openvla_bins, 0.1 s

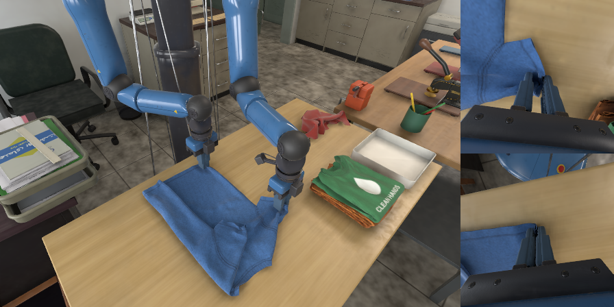R -92 35 917, -1 75 66, 75 -43 51, 6. L 153 149 790, -1 76 65, 75 -43 51, 18. Base. Camera 650, 0 -75 -66

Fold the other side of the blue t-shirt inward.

128 128 128 128 128 128 15 128 129 128 128 128 128 24 128 128 128
